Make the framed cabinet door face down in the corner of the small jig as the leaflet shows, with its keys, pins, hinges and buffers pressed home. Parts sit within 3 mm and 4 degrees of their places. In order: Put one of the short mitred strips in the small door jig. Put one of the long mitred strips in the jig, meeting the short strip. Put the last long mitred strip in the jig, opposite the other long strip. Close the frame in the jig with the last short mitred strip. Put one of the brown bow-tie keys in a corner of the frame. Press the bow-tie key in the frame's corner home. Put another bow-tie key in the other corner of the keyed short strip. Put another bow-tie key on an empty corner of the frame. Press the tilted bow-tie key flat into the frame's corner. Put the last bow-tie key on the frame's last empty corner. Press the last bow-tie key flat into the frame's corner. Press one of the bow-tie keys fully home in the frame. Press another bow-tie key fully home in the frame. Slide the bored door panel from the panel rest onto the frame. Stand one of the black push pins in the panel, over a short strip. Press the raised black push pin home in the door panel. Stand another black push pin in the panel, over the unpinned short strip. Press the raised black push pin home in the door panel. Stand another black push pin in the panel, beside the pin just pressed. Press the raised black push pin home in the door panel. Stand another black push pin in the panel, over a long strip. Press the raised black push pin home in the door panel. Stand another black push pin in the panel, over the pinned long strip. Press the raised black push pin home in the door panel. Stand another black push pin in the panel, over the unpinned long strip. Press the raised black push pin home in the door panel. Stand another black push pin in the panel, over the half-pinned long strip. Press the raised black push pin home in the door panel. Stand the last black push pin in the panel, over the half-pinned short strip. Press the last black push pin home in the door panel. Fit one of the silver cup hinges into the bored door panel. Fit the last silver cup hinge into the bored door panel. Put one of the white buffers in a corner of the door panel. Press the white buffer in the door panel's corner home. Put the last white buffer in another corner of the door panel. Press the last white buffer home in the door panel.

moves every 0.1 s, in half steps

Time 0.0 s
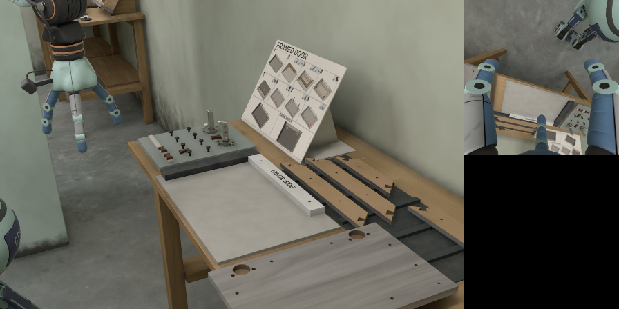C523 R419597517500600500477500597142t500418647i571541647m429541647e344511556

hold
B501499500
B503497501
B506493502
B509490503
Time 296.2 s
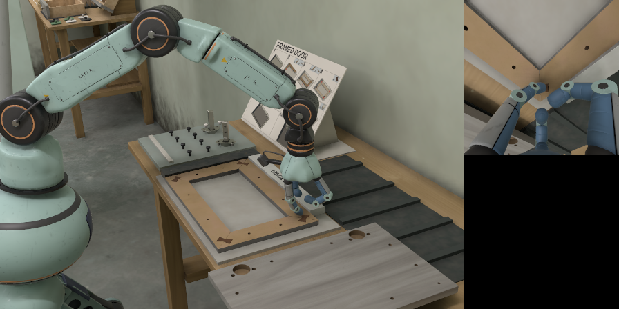C523 R530664544498600501579501562009t500500647i516509608m484509608e456558557

R514516490
R505510497
hold
R500504500
hold
Rt500498501
R500506502
R500508502t500497502
R500510500
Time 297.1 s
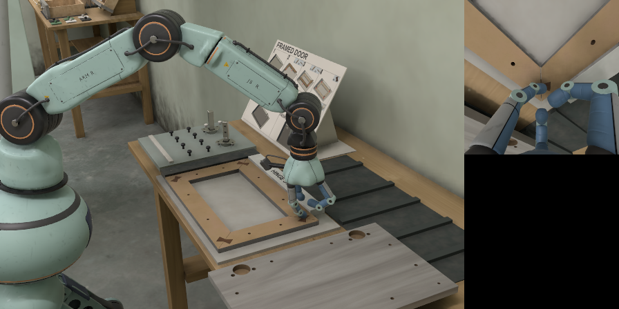C523 R531665543499600501579500562010t500501645i516509608m484509608e458560557

R502500500
R502500501t500496503
hold
Rt500497502
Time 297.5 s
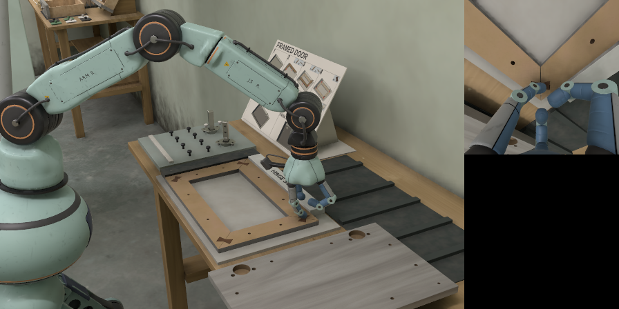C523 R532665543499600501579500562009t500500647i516509608m484509608e458560557

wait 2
R498504500
R498508500
R498512500
R500516502t500496502
R500516502
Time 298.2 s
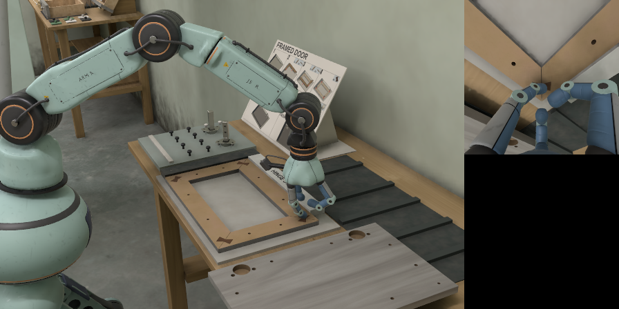C523 R531665543499600501579500562010t500502646i516509608m484509608e458560556

R500518502t500494503
hold
Rt500493504
R503518503
R501520504
Rt500492505
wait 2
Rt500491506
hold
Rt500490506
Rt500489506
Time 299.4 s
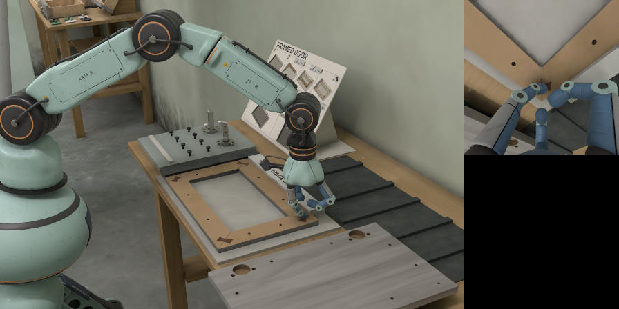C523 R531665542500600501579500562011t500502645i516509608m484509608e458560556

R502502500500500500500
R502502501t500488506
R500506502500500502500t500490505
R498498500
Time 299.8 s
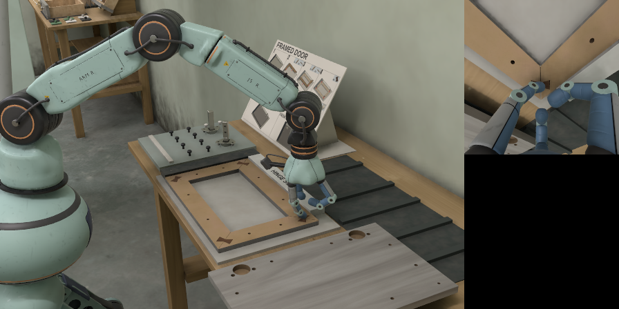C523 R532665543499600501579500561011t500498648i516509608m484509608e458560557

R498484500
R498472499500494500500
R495468497500484500500t500505498
R492470492500478500500t500508496
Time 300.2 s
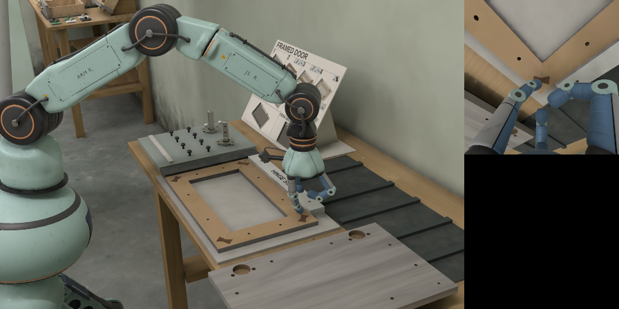C523 R531659542499600501574500567013t500494650i516509608m484509608e456557557

R486472487500476498500t500508496
R483476484498478499500
R483478484498482500500
R486486485500486500500
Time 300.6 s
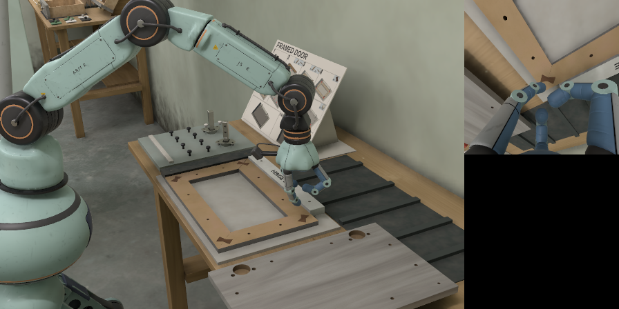C523 R528654539500600500563500577009t500500647i516509608m484509608e453552556

R490490486500490500500
R494494491500494500500
hold
hold
hold
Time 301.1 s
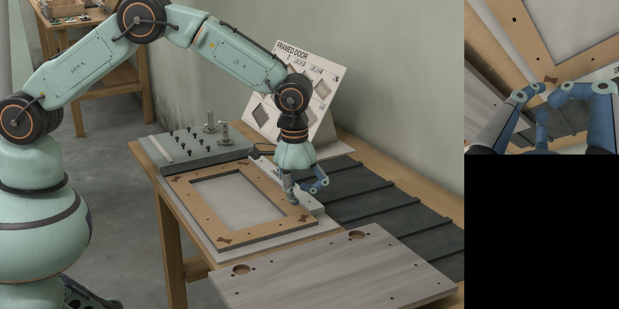C523 R527653537500600500560500580009t500500647i516509608m484509608e451550555

Rt500494502i502501507m498501506
Rt500471507i512507525m488507525
Rt500445507i534520538m466519538
Rt500436500i548528530m452528530
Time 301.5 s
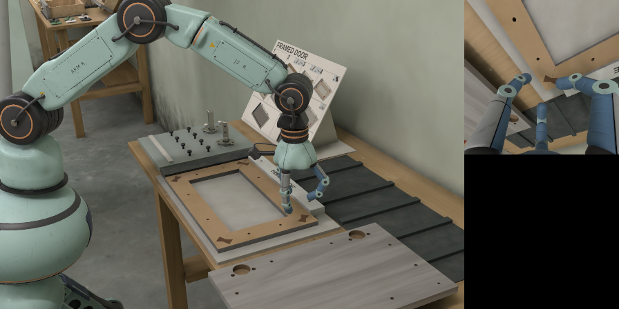C523 R527653537500600500560500580068t500459656i537521642m463521642e451550555

Rt500448493i542524513m458524513
Rt500470491
Rt500487495i509505498m490505498
Ri503502499m497502499
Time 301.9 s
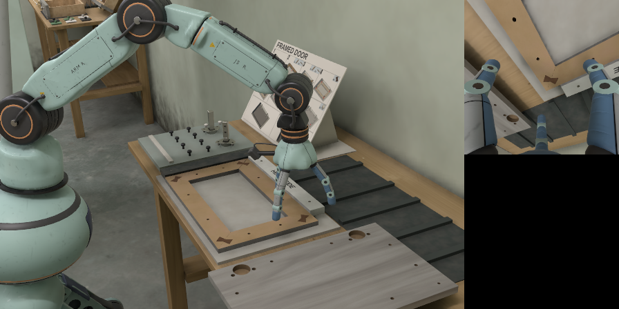C523 R527653537500600500560500580142t500419647i570540647m430540647e451550555

hold
hold
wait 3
R498500499500498500500t500501500i499499500m501499500
R493498489500494500500t500512500i489494500m510494500
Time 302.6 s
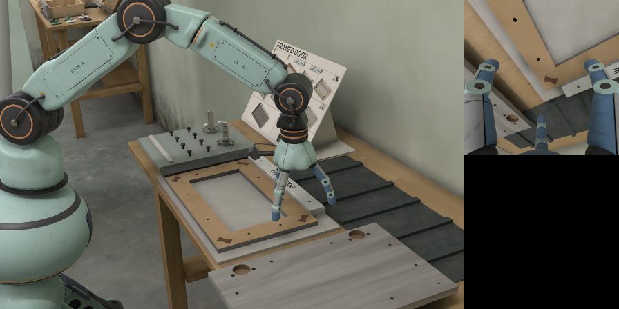C523 R526653537500600500559500581142t500419647i571541647m430541647e451550555

R486496479500488500500
R479496464500482500500t500510499i490495499m509495499
R474494455500476500500t500506499i491495499m509495499
R472494453500474500500t500506500i490494500m510494500
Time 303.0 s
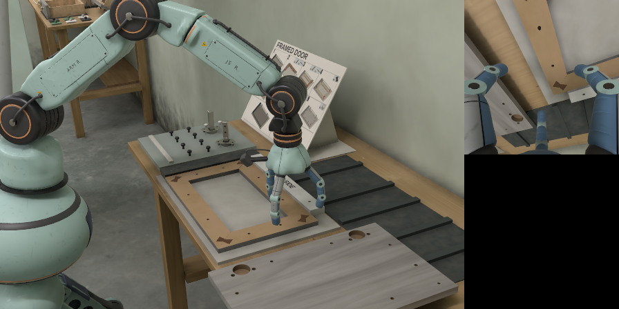C523 R521651528501600500545499589115t500433646i555532646m444532646e449547552

R472496455500474500500t500506500i489493500m510494500
R472498455498474500500t500506500i489493500m511494500
R470498456499474502500t500507500i489494500m510494500
R468498456500474502500t500508500i489494500m510494500
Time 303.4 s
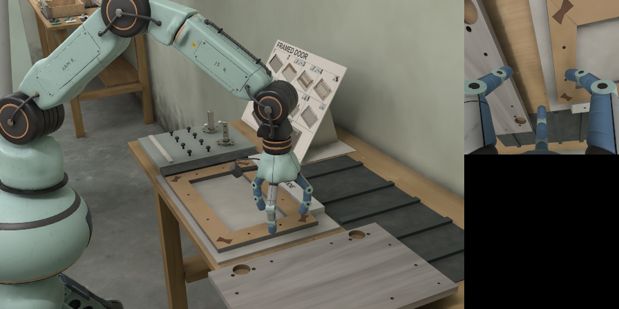C523 R516651520500600500529500596093t500440647i544525646m455526647e446545548

R468500456500474500500t500509500i489494500m510494500
R466500457500474500500t500509500i490494500m510494500
R464500455500472500500t500509500i490494500m510494500
R464500455500470500500t500511500i490494500m510494500
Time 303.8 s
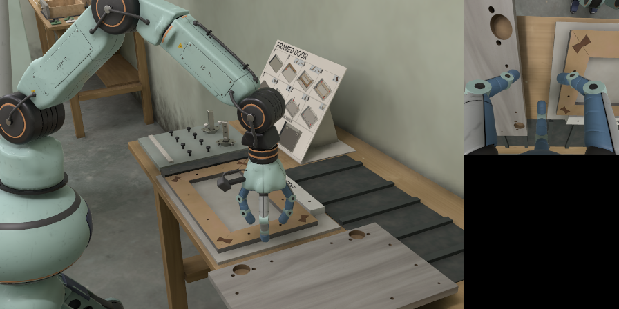C523 R509651510500600501509499600067t500451647i532518646m467519647e443542544

R467502459498470500500t500512500i490494500m511494500
R467504459498470500500t500512500i491495500m510494500
R465506459500470500500t500512500i496498500m505497500
R463506458500470500500t500512500i497498500m504498500
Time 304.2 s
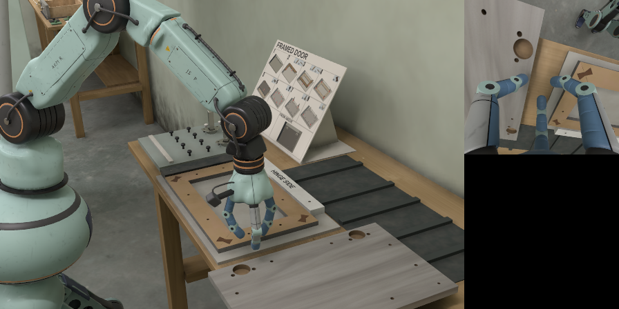C523 R501652501501600500486500599040t500466647i521513647m478513647e440541540

R461506458498470500500t500503500
R466506465498472500500t500503499i493496498m507496498
R472506470500476502500t500505500i499500500m501499500
R478504477500482502500t500504499i498499499m503498499
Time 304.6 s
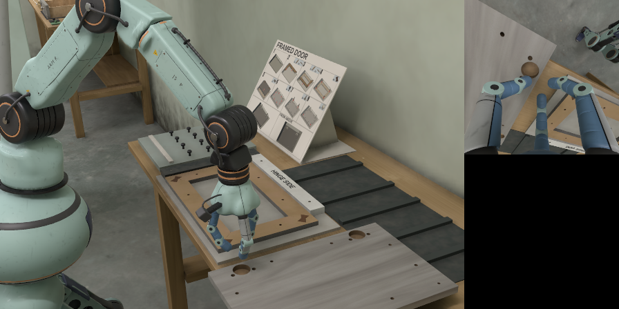C523 R493653492500600500464500593029t500474646i518511646m482510646e437540536

R484502485500488500500t500506499i495497498m505497498
R492500494t500502501i502501501m498501501
Rt500501501
hold
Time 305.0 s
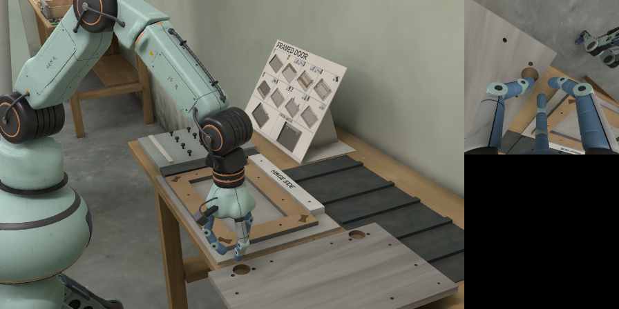C523 R492653491500600500460500592028t500477647i519511646m481511647e436539535

Rm498501500
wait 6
R500502500
R502504500
R502506501
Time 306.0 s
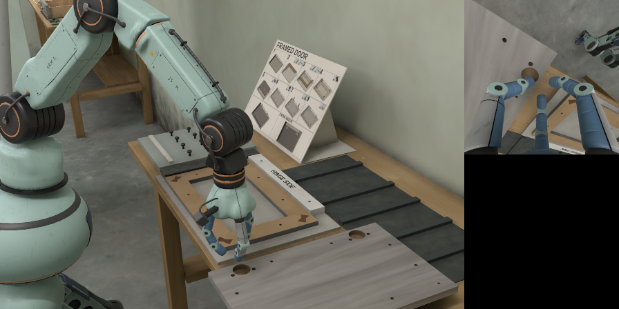C523 R492654491500600500460500592030t500477647i520512647m480511646e437540535

R502510501
R502510501
R504510501
R502510501
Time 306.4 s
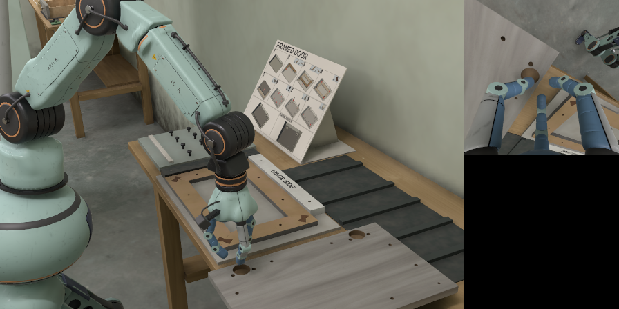C523 R492655491500600500460500592030t500477647i520512647m480511646e438541534

R502512500
R500510500
R500510500
R500510500
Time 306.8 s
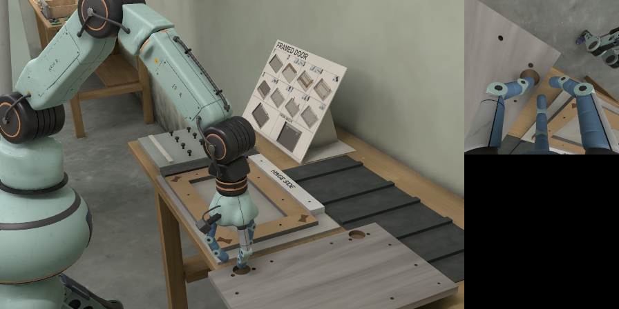C523 R493658491500600500460500592030t500477647i520512647m480511646e439542534

R500512500
R500512500
R500510500
R498510500
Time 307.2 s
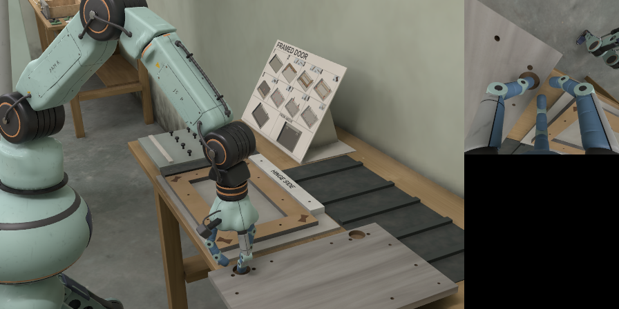C523 R493660491500600500460500592030t500477647i520512647m480511646e439543533

R498508500
R500506500
R500504500
R500504502
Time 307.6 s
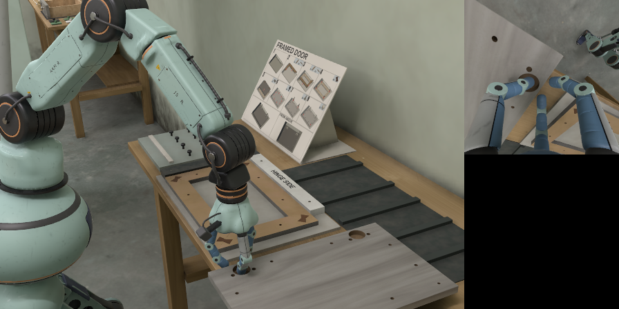C523 R492662491500600500460500592030t500477647i520512647m480511646e440544533

R500500500t500499500
hold
hold
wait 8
Rt500505500i495497500m504498500
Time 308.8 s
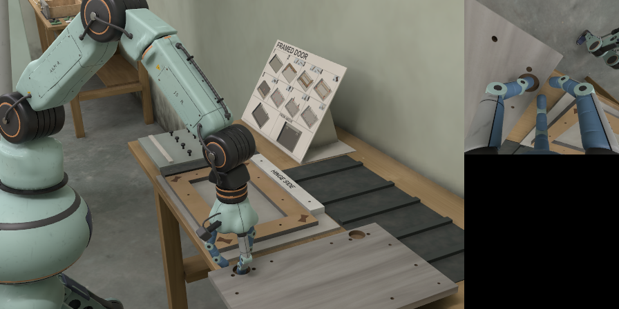C523 R492662491500600500460500592030t500477647i520512647m480511646e440544533

hold
Rt500505500i495497500m504498500
Rt500505500i495497500m504498500
Rt500505500i495497500m504498500
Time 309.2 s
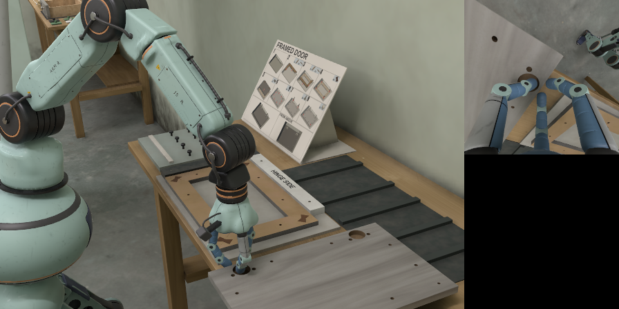C523 R492662491500600500460500592017t500484647i514508647m485509647e440544533

Rt500505500i495497500m504498500
Rt500505500i495497499m504497500
Rt500505500i495497499m504497500
Rt500499500i497498500m504497500
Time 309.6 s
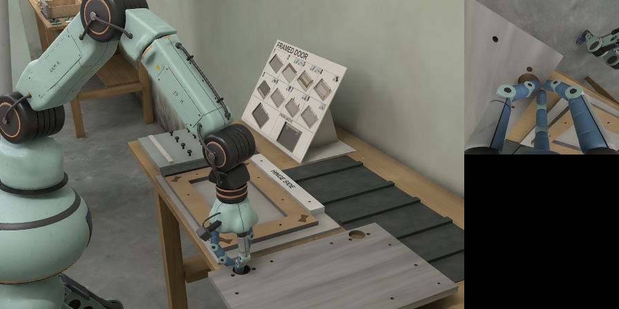C523 R492661491500600500460500592008t500488647i509506647m489506647e440544533

Ri500499500m505497500
R500502502t500499499m505497499
Rm505497499
Rt500505498i494496497m505497497
Rt500512495i485491491m513492491
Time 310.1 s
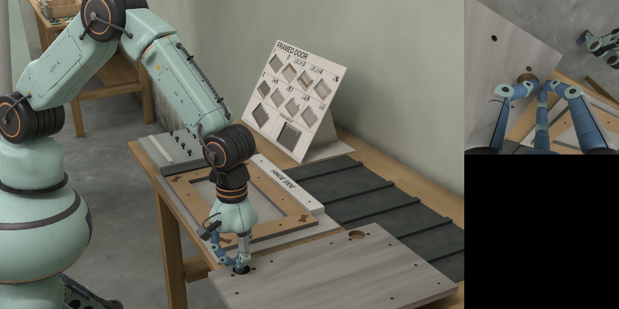C523 R492662492500600500460500592005t500486647i508505647m494504647e440544533

Rt500518490i478487484m520488484
Rt500519489i477486482m521487482
Rm521487483
Ri478487483
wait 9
Rm495502500
hold
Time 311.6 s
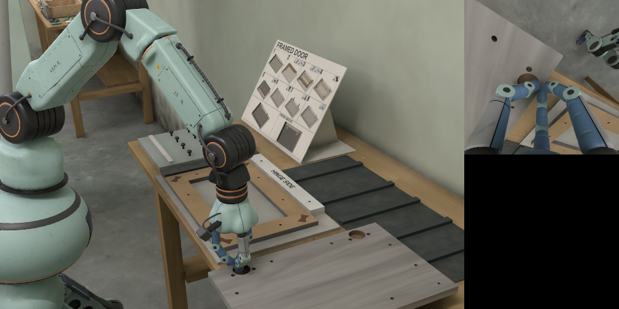C523 R492662491500600500460500592001t500488646i505504645m494504645e440544533

Rm489506504
Ri486485486m488507504
Rt500516491i492485490m488508504
Ri497486494m488508503
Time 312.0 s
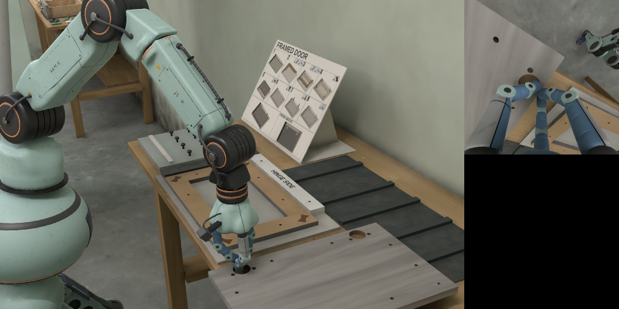C523 R493662491500600500460500592013t500490645i494505640m478512650e440544533

Ri499486496m488508503
Rt499516491i501487497m487507502
Rt499516490i502487497m487507501
hold
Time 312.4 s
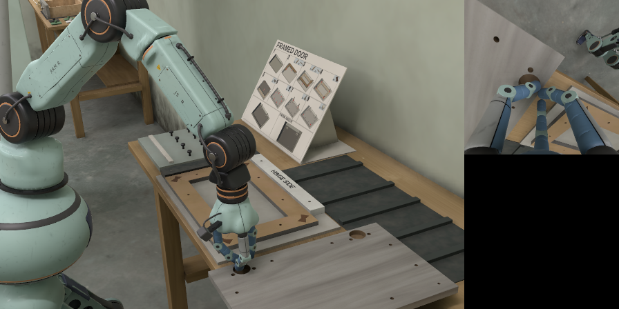C523 R493662491500600500460500592026t500490645i494505641m461522654e440544533

hold
hold
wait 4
Rt500501500i508505504m502499499
Rt500501500i507504503m513493499
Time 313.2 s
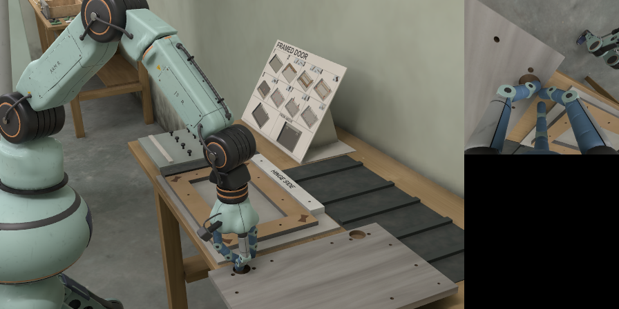C523 R493662491500600500460500592027t500490646i496507641m460523653e440544533

Rt500501500i507504503
Rt500501499i508504502m512494498
Ri508505503m507496498
Ri508505503m505497498
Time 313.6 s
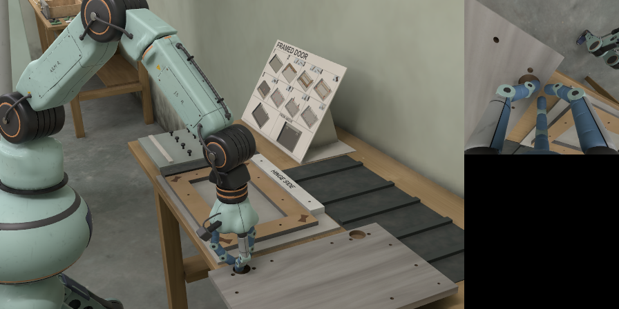C523 R493662491500600500460500592021t500489646i506512645m473516651e440544533

Ri509506503m504497498
Ri508505502m504498498
Rm504498497
Rm504498498
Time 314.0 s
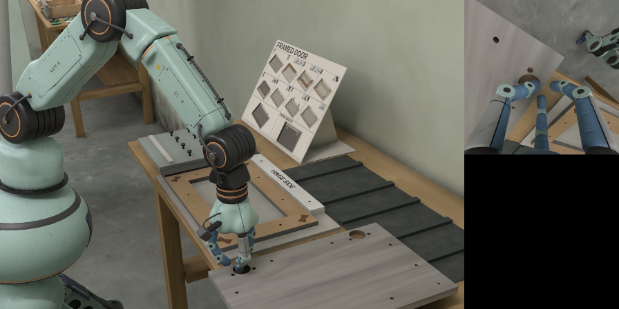C523 R493662491500600500460500592023t500489646i514518648m479513648e440544533

Rm503498498
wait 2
R500500500
R501500498
R501500496
R501500496
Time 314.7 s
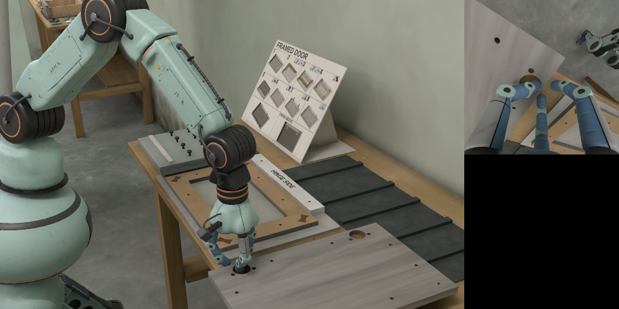C523 R493662491500600500460500592022t500490645i515518648m480511647e440544533

R503500495
Ri501499500
R501500496i502497500
R503500495
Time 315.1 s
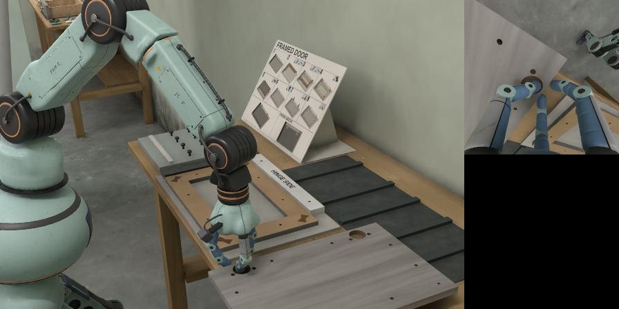C523 R493662490500600500460500592021t500490645i515517648m480512647e440544532

Rm500499499
R501500498m500497499
Rm500495499
Rm500493499
Rm500492499
R500500500m500492499
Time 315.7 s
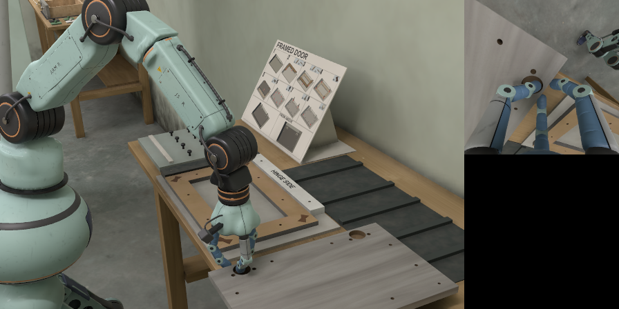C523 R493662490500600500460500592020t500490645i517515648m480511646e440545532

hold
Rm499496499
Rm499498500
Rm499501500
Rm499503501
Rm498504501
Rm499504501
Ri501499499m500501500
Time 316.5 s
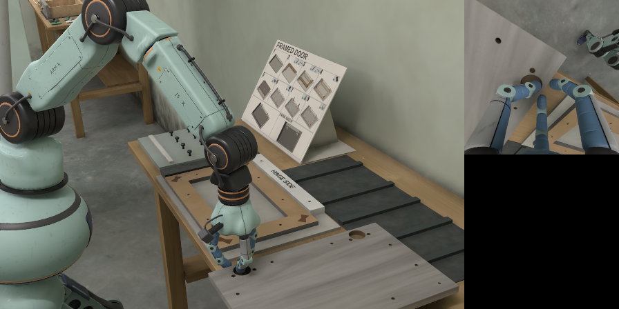C523 R493662490500600500460500592022t500490645i517515648m479513647e440545532

Ri502498499m501499499
Ri503498499
Ri502498500
R500502500m500499500
Ri501499500
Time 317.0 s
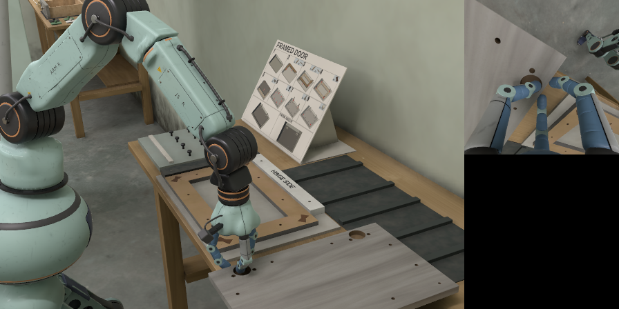C523 R493662490500600500460500592021t500490645i519512647m480512646e440545532

R500502500
R500504500
R500500500
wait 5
Rt500500501
Rt500515492
Rt500516490
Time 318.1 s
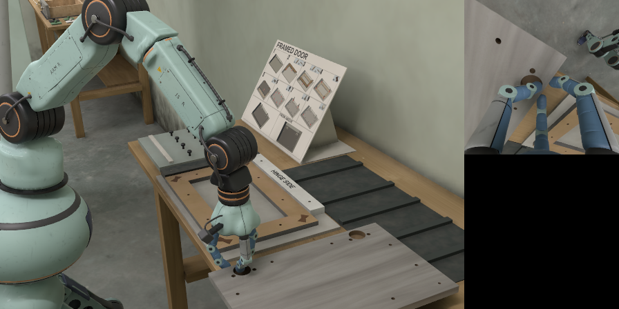C523 R493662490500600500460500592019t500495644i520512647m480512647e440545532

Rt500515491
Rm501498500
Ri501495500m501495500
Ri501492499m502492499
Ri501490498m502489498
Ri500489498m502488497
Ri499489498m503487497
hold
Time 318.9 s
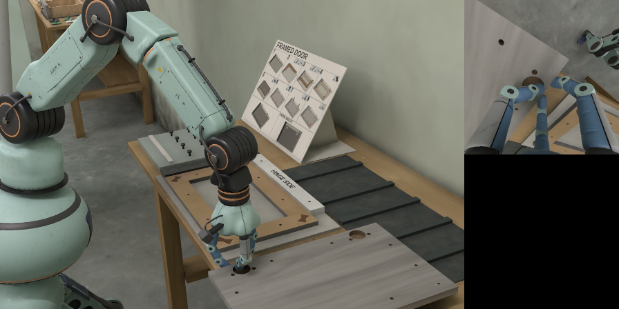C523 R493662490500600500460500592017t500497642i519512647m480512647e440545532

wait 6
Rt500493500i500498500m501499499
Rt500493499i501497499m501498498
Rt500493499
Rt500495500i501497499m500497498
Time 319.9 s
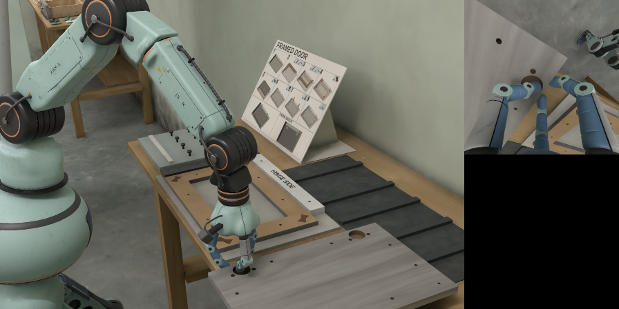C523 R493662490500600500460500592022t500489642i520511646m481512646e440545532

Rt500500501
Rt500502501i500497500m499498500
hold
hold
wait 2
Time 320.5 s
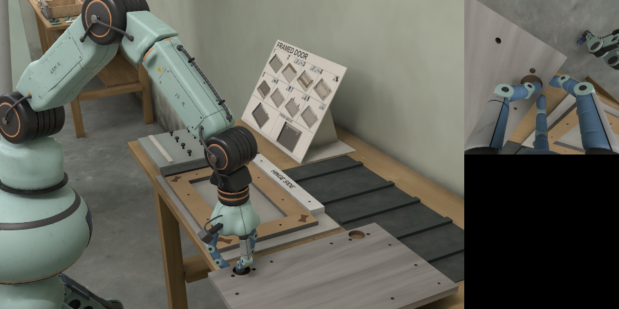C523 R493662490500600500460500592021t500491643i521510647m480511646e440545532

hold
R500502500
hold
R500502502
hold
R500502500t500501500i499502500m500501501
R500502500t500502499i498504500m501503502
Rt500504499i497505500m502503502
Rt500504498i499501500m501501500
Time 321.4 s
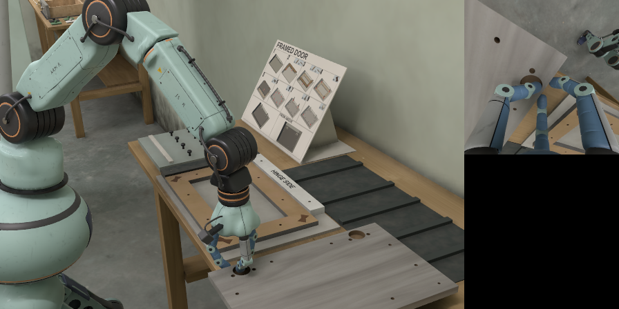C523 R493663490500600500460500592021t500492642i519513647m480513647e440545532

R500500500t500504498i501499500m500499499
Ri501498500
Rt500503498
Rt500502498
Rt500501498
Rt500500501
Rt500511496
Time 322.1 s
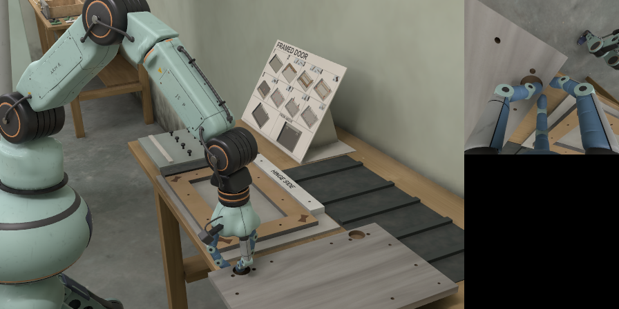C523 R493663490500600500460500592020t500492641i519512647m481512647e440545532

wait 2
Ri501498500m500498500
Ri502495500m500495500
Ri502493499m500493500
Ri502492499m500492499
Ri502491499m500491499
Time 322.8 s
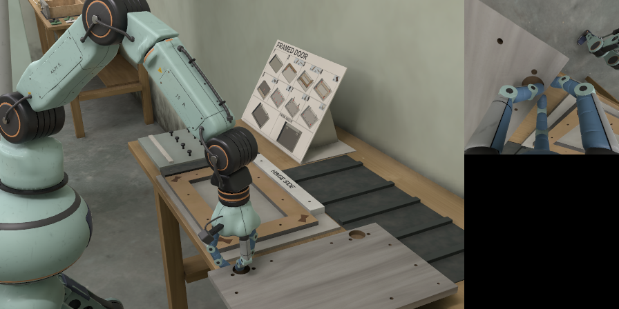C523 R493662490500600500460500592018t500496642i520512647m480511647e440545532

Ri501491499m500491498
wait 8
R496500501500502500500
R495500503
R494502508500504500500
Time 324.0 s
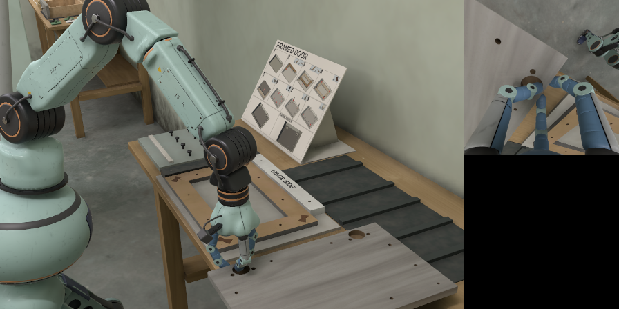C523 R493662490500600500462500592018t500494643i520510647m480510647e440545532

R492502510500506500500
R490502511500506500500i500502500m501501500
R489504513500506500500i499504500m501503500
R489504513500506502500i499505499m501503499
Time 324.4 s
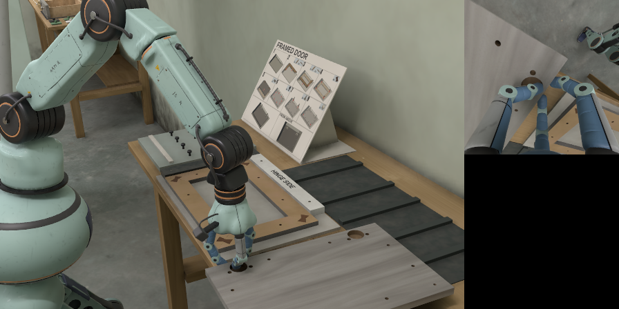C523 R491663492501600500466500594018t500496642i519513647m480514647e440543533

R489502513500506502500
R491500513500506500500i500500499m501497498
R491500513500504500500i502496500m501493498
R491500513500506500500i502493500m501490498
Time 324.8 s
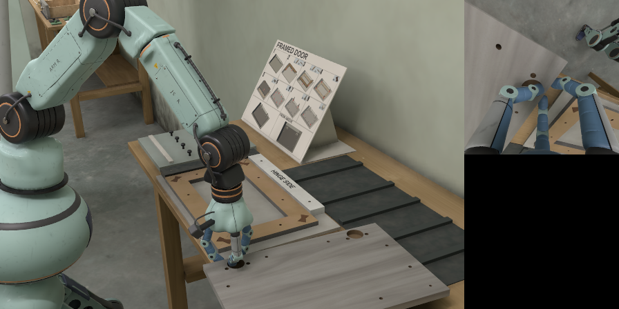C523 R490663495500600500470500595018t500497641i520514646m480514646e439542535

R493500512500506500500
R493500512500506502500i500497501m500496501
R493500512500506502500i499498501m501496502
R491500513500506500500m501494501
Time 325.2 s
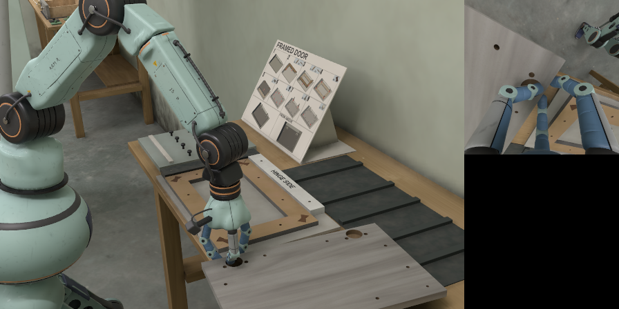C523 R489663497500600500474500597019t500496642i520512647m480513648e438541536

R491500513500506500500i498497500m501493500
R491500513500506500500i498497499m502491498
R493502512500506500500i498497498m501491497
R493502512500506502500
